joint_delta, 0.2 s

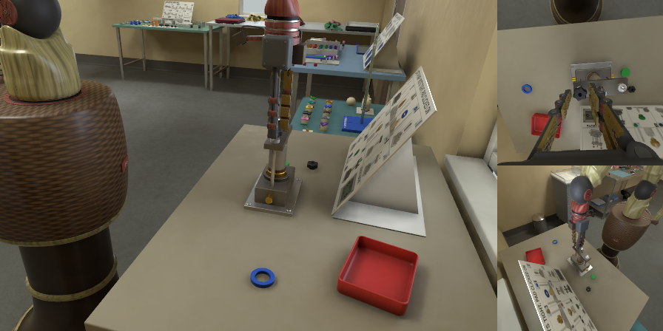R joints 19 15 30 89 0 46 -1, 579 -185 996, 0 0 -100, 32 95 0, 38. Torso joints 256. Base. Camera 495 -913 1263, 4 89 -44, 100 -3 3

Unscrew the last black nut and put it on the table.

R500500500500499501811500 B500500500
